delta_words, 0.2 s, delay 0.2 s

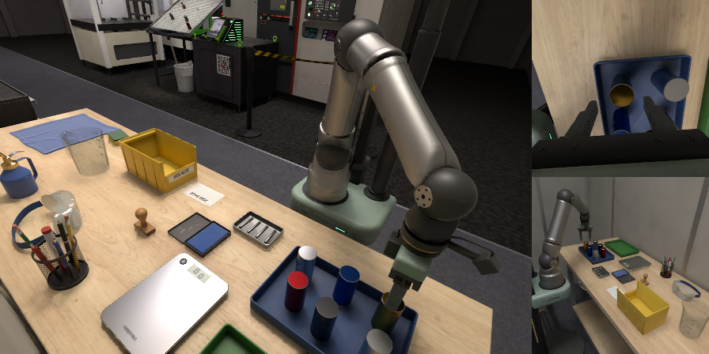R 272 453 326, 1 100 0, -59 0 -80, 68. Camera 578, 3 55 84, 100 -5 0

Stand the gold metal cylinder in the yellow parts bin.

R right 2 down 50 near 2 close 4
